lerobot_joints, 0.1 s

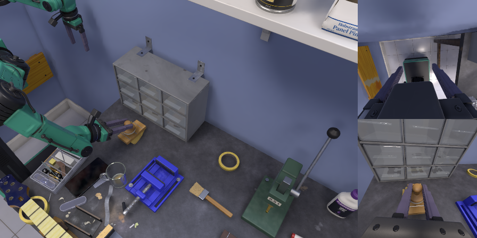R joints 45 133 -114 119 -102 -39 8, 266 -465 836, 87 -19 -45, -21 -98 0, 26. L joints 97 14 -88 97 98 -93 84, 435 -44 924, 0 0 -100, 0 -100 0, 80. Torso joints 681. Camera -156 -1008 1704, 51 35 -79, 58 -81 1
{"right_j1.pos": 45.2, "right_j2.pos": 133.0, "right_j3.pos": -114.5, "right_j4.pos": 119.4, "right_j5.pos": -101.9, "right_j6.pos": -38.7, "right_j7.pos": 8.1, "right_grip.pos": 32, "left_j1.pos": 97.5, "left_j2.pos": 13.8, "left_j3.pos": -88.2, "left_j4.pos": 97.0, "left_j5.pos": 97.7, "left_j6.pos": -92.7, "left_j7.pos": 83.5, "left_grip.pos": 100, "t1.pos": 681.5}

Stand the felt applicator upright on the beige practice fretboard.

{"right_j1.pos": 45.5, "right_j2.pos": 131.5, "right_j3.pos": -115.4, "right_j4.pos": 118.1, "right_j5.pos": -102.3, "right_j6.pos": -39.5, "right_j7.pos": 8.2, "right_grip.pos": 20, "left_j1.pos": 97.5, "left_j2.pos": 13.8, "left_j3.pos": -88.2, "left_j4.pos": 97.0, "left_j5.pos": 97.7, "left_j6.pos": -92.7, "left_j7.pos": 83.5, "left_grip.pos": 100, "t1.pos": 681.5}
